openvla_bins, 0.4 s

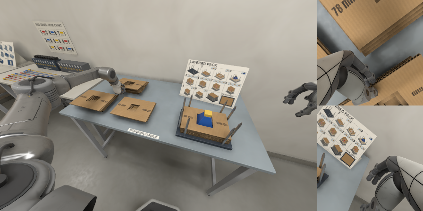R 550 6 430, 1 69 72, 33 -68 65, 56, tips 13 15 134, 26 87 135, 7 87 135, -11 43 71. L -293 -148 882, 26 -24 93, 13 -95 -28, 3, tips 16 -36 134, 25 -55 134, 6 -55 134, -11 -46 61. Base. Head 14 41. Camera 554, 0 -75 -66

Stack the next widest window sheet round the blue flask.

128 128 128 128 128 128 138 128 128 128 128 128 128 128 128 128 128 128 128 132 88 96 173 137 117 0 128 127 128 128 128 128 128 128 128 128 128 128 128 128 128 128 128
